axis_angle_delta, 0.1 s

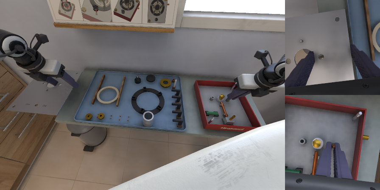R 330 -533 56, 28 -14 -95, -42 -91 1, 7. L 632 169 90, 28 -13 -95, -43 -90 0, 81. Base. Head -20 52. Camera 141 -25 516, 58 -21 -79, -34 -94 0

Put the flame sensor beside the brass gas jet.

right position: 0.0 0.0 -0.1; rotation: 0.93 -0.36 0.00 0.3; gripper: 0.5
left position: 0.0 0.0 0.1; rotation: 0.99 -0.10 0.00 0.5; gripper: 7.1
base: 0.0 0.0 0.0
head: 0.0 -0.1
